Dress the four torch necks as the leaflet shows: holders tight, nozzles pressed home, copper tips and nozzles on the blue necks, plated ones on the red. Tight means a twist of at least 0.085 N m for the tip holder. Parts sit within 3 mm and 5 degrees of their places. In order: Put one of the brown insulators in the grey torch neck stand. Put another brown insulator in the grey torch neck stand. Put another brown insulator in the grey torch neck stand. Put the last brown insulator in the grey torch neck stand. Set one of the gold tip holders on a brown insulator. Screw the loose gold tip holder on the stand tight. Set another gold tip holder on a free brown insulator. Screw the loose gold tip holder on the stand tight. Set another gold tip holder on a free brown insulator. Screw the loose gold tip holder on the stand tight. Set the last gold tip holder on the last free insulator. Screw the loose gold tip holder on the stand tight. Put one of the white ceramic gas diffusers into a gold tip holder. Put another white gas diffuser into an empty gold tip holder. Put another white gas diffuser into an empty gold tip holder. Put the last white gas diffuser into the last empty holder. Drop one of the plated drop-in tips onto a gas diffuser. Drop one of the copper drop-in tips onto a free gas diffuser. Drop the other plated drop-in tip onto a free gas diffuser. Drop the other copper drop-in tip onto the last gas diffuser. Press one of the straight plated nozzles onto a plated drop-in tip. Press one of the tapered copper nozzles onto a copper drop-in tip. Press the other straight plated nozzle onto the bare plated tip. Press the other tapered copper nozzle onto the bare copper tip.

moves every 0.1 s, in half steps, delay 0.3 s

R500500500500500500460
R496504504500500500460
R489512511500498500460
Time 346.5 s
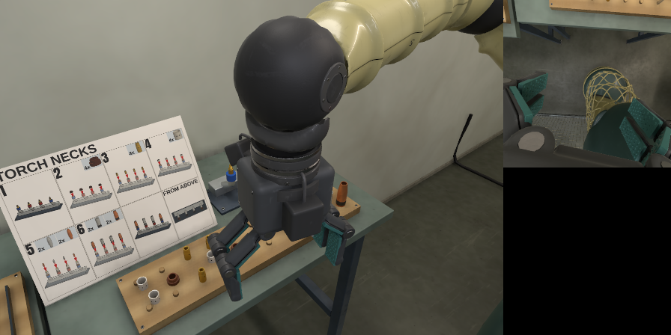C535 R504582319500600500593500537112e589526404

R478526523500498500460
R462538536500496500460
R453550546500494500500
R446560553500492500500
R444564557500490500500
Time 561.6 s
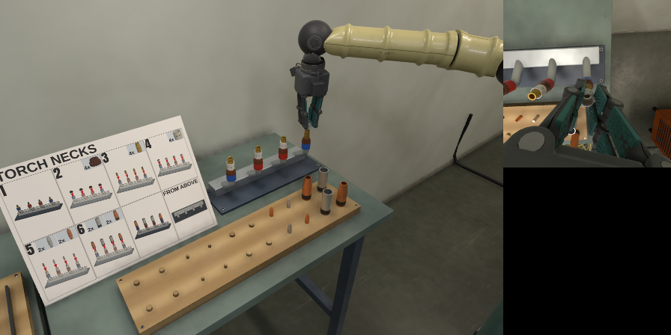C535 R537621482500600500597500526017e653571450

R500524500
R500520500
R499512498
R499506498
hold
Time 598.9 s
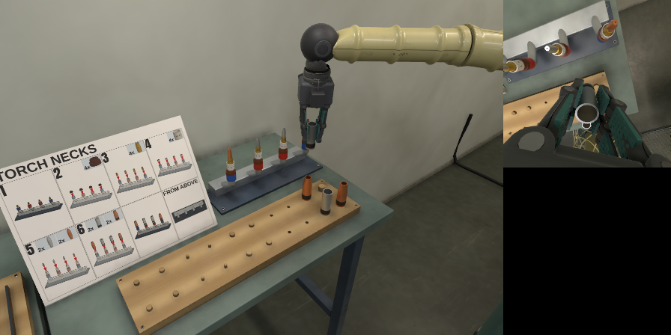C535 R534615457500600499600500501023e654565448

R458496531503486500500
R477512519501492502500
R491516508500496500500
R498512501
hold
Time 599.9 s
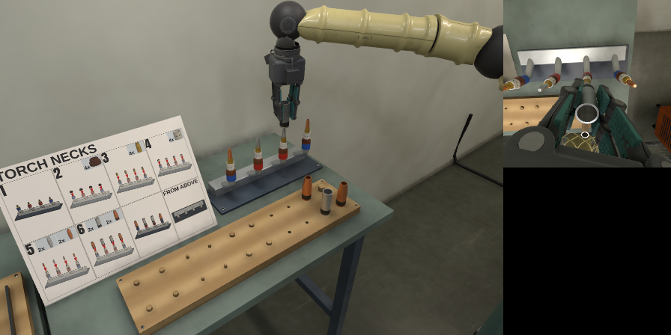C535 R519607469500600500597500526023e636563447

R494536499503500487500
R492538496505500483500
R491532495505500483500
R493522498506500488500
R497516500503500495500
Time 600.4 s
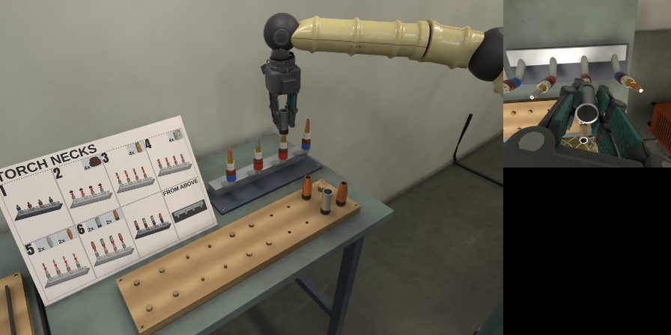C535 R518614469507600501596493526023e633564447

R500510500500500497500
hold
R500502497
R503502497
R506500501
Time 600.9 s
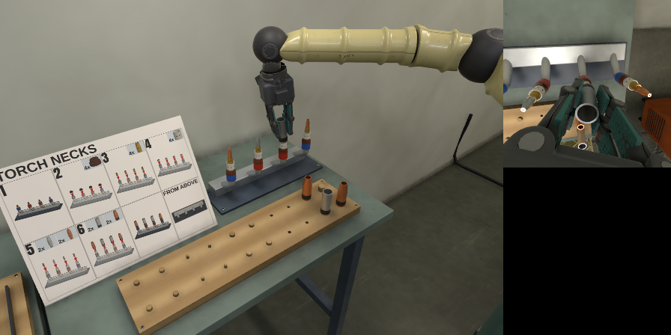C535 R517619468515599504595485526023e627565446

R505498503500500503500
R507500502498500510500
R508500501495500517500
R508502501495500519500
R506502501495500517500
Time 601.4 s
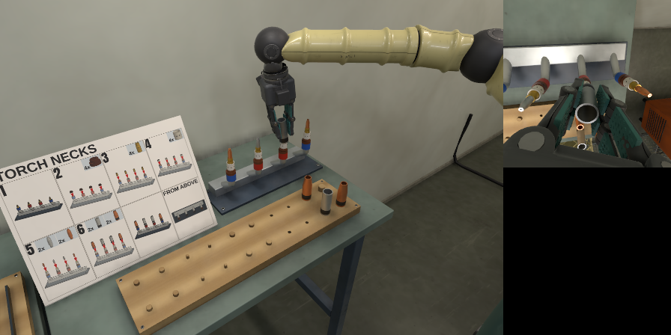C535 R517620468513599504596486526023e628565447

R502506499
R497506500e503514503
R496504498e498510501
hold
hold
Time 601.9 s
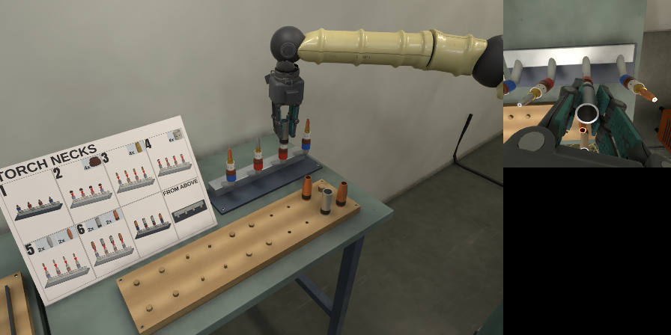C535 R519621469500600500596500526023e637569449

hold
R500510500
R500520500
R500522500
R500522500
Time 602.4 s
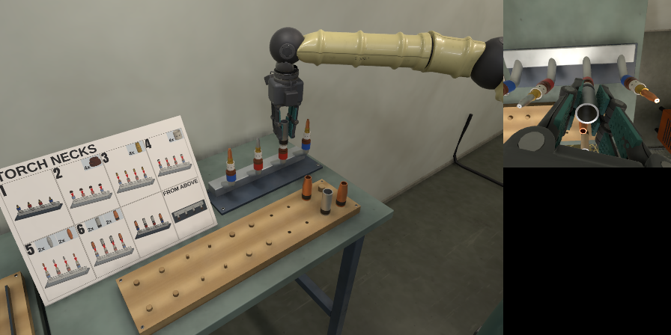C535 R518622469500600500597500526023e637570449

R499522498
R499524498
R499526498
R500522500
R500514500
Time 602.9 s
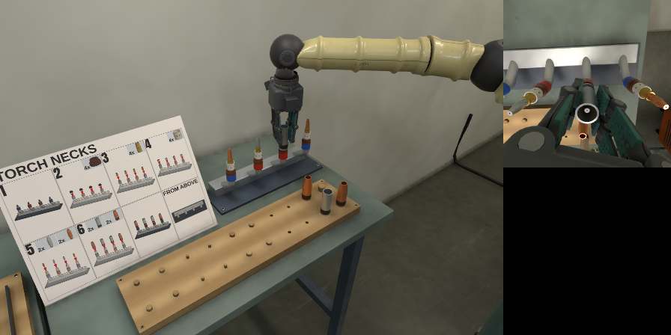C535 R519626469500600501597500526023e637572449

R500508500
R499502498
R499496498
R499494498
hold
hold
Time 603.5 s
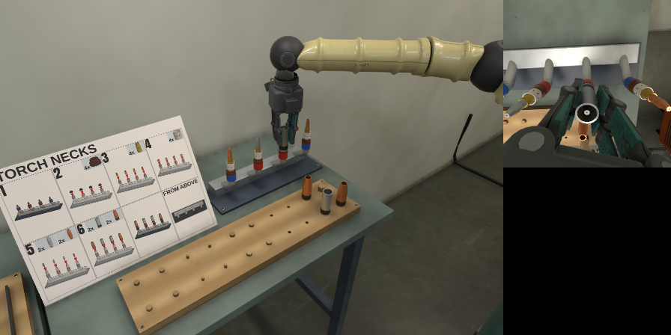C535 R519626469500600500597500526023e637572450

R499494498500500500519
hold
hold
R500502500
R500496500
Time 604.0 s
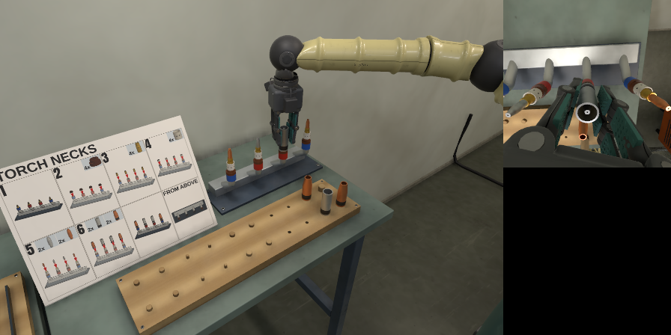C535 R518626469500600500597500526037e637572449

R500482500
R500458500
R502436499
R508432491500504500500
R521444478500512500500
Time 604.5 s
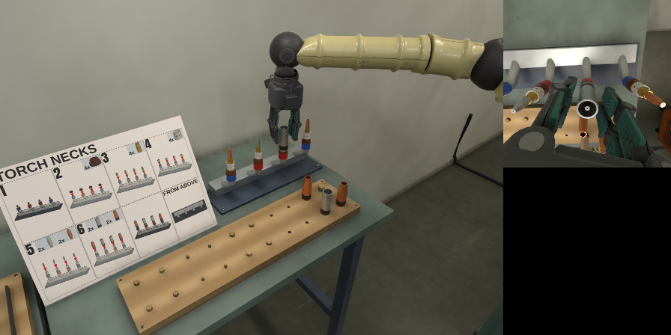C535 R518623469500600500597500526042e637571449

R541470462500520500500
R560496444500526500500e565496501
R570520433500532500500
R573536431497536500500
R571546432497538500500
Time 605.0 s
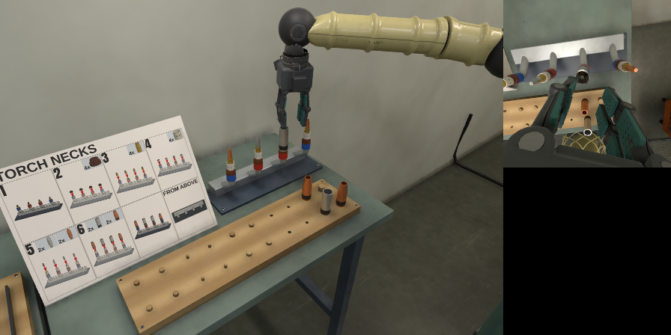C535 R525610463500600501599500515042e642563448

R568552435499538498500
R565554437499538498500
R562558440497536500500e560522498
R555558448497530500500e551530500
R544554459497522500500e537522498
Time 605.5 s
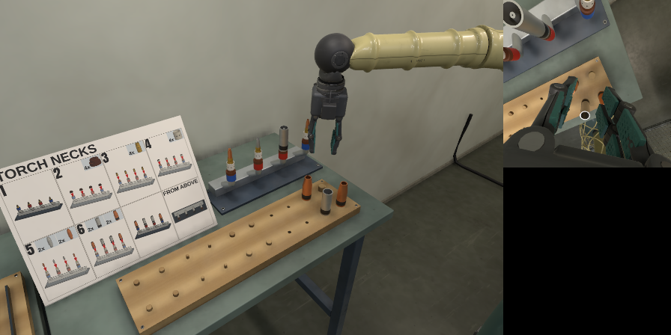C535 R544621445500600501598501482042e662565448

R529544472499514498500e523518500
R515530483499508498500e513510500
R507518492e506506501
hold
R499500498
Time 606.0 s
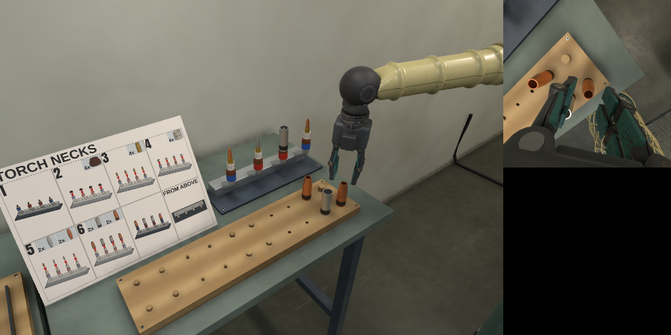C535 R555634434500600501592500461042e674570447

hold
hold
R497516500
R497532500
R497546500
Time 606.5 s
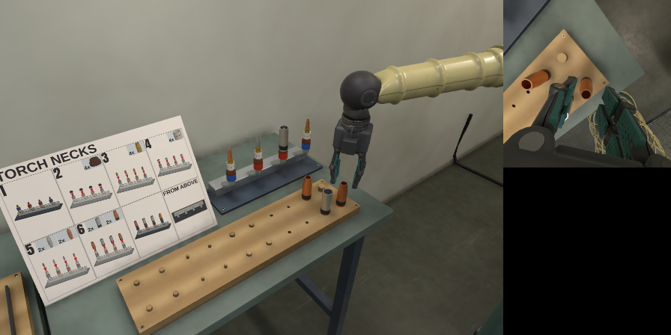C535 R556636433500600500592500460042e675571447

R499548498
R502540499
R500528500
R500516500
hold
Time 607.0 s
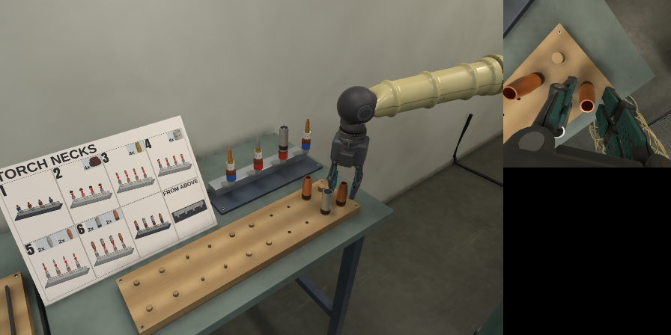C535 R555646433500600500592500460042e674574448

hold
R499500498500502500468
hold
hold
hold
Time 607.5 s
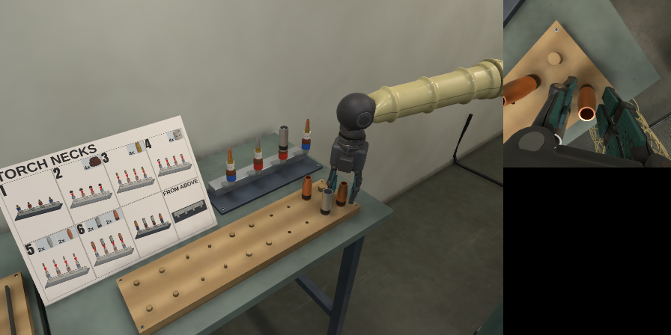C535 R556648433500600500592500460042e674576448

R500496500
R500486500
R500472500500498500500e504498499
R500448503500494500500e505486496
R496426508500488500500
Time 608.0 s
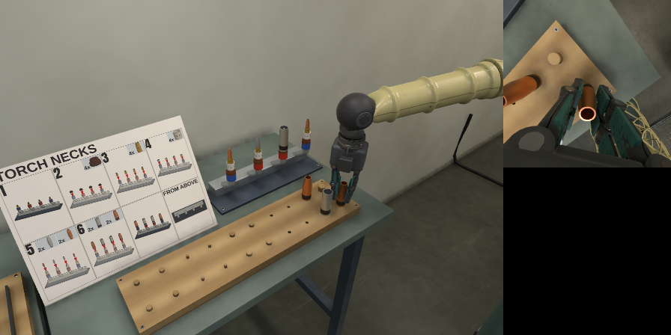C535 R555648433500600500591500459022e673576448

R489410522500480500500
R483408537500474500500
R478414552500472500500
R476424563500470500500e476482499
R473432571502468499500e470486501
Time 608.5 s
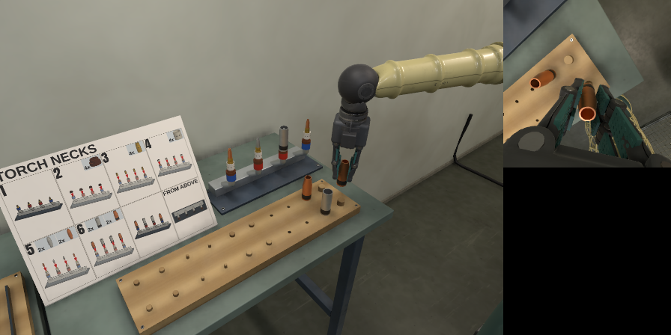C535 R554630437500600500596500470022e674570447

R469440579502466499500e464488503
R466448585503468500500
R465458587503470500500
R465468587503472500500
R467478586503474500500
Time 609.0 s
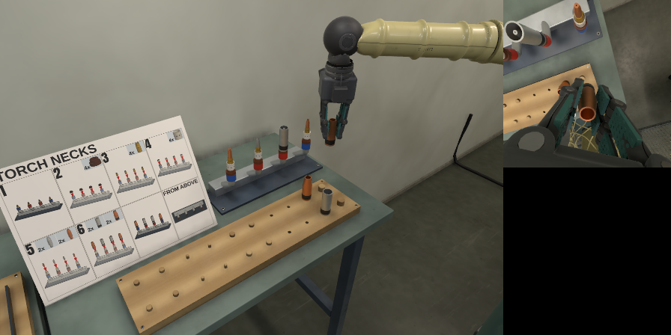C535 R547611456500600499600500500022e667564447

R469490576503480500500
R475500561503486500500
R485508538503490500500
R494512518
R497510505
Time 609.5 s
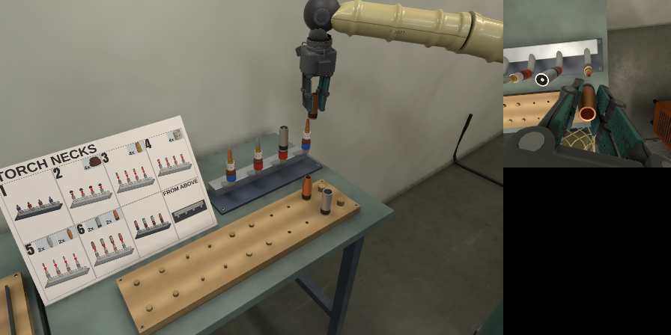C535 R538605478500600499597500523022e655563448

R498504501500500500500
hold
hold
R500510497
R497522497500500497500
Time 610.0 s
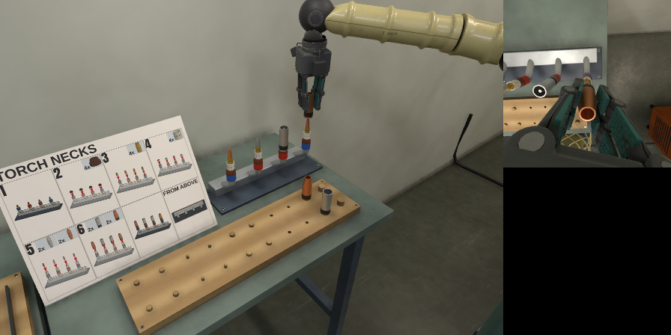C535 R537607482500600500597500526022e651564448

R495532497504500492500
R493536498504500486500e474512503
R492536496505500483500
R492532496505500483500
R493522498504500489500
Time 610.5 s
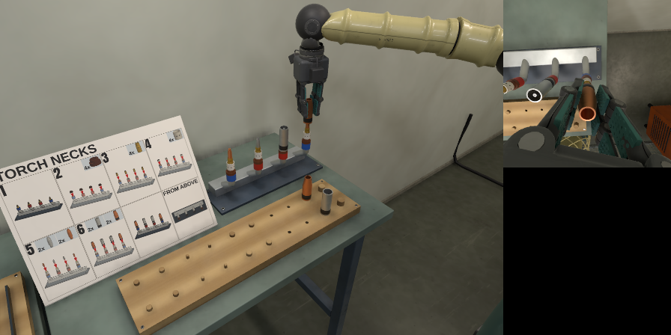C535 R536612481504600501596496526022e650565448

R496514498502500493500
R499510498
hold
R502502499
R504500499
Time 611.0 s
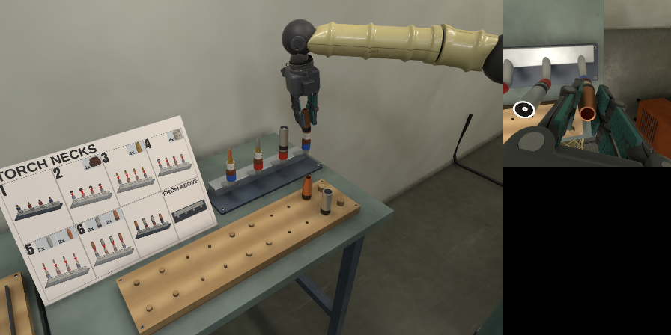C535 R535619481515599504595485526022e643567449

R506500501
R506500501500500503500
R506500501498500510500
R507500502495500517500
R507500502495500519500
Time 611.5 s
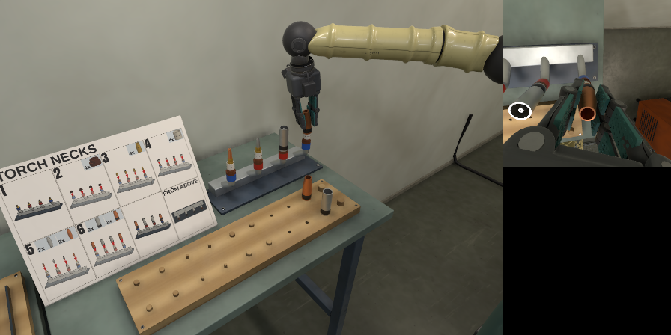C535 R536620481515599504595485526022e643567449

R506502501495500517500
R502506499498500510500
R499508498
hold
hold
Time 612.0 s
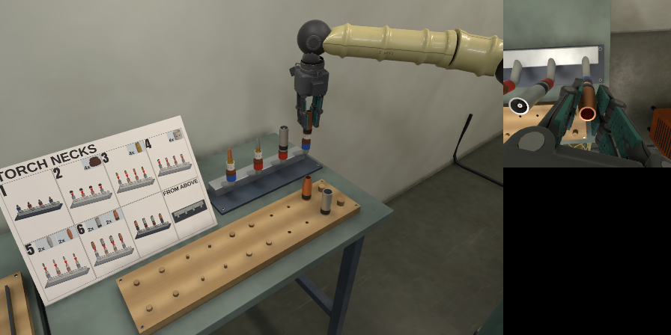C535 R537621482500600500597500526022e652570450

hold
R499508498
R499518498
R500524500
R499522498
R499524498
